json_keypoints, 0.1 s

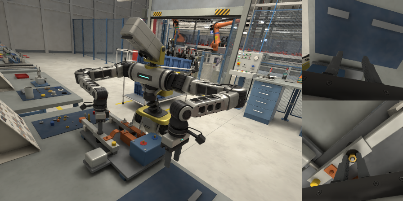R 395 -39 101, 0 0 -100, -52 -86 0, 18. L 389 413 168, 0 0 -100, 100 -9 0, 45. Base. Camera 865 646 588, -75 -57 -34, -63 77 10
{"right": {"points": [395.6, -38.7, 220.9, 405.4, -22.2, 100.9, 385.6, -54.9, 100.9]}, "left": {"points": [389.7, 413.6, 288.0, 422.1, 410.3, 167.9, 356.9, 416.4, 168.1]}, "base": [0.0, 0.0, 0.000]}

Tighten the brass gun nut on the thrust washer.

{"right": {"points": [395.4, -38.9, 220.9, 409.5, -30.6, 100.9, 381.4, -46.8, 100.8]}, "left": {"points": [389.5, 413.7, 287.3, 421.7, 410.3, 167.3, 356.5, 416.4, 167.4]}}
